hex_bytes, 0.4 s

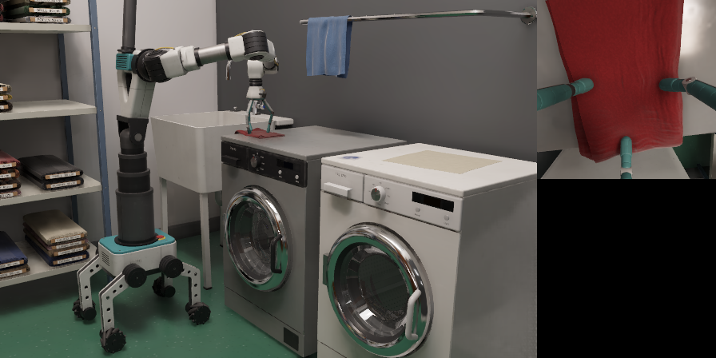R -56 375 2561, 0 100 0, -100 0 2, 93, tips 0 -53 200, 45 26 199, -46 26 199. Base. Camera 1242, 0 23 97, 100 0 0

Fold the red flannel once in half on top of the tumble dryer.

7B98398038008008007998008117FA800800800800800800800800800
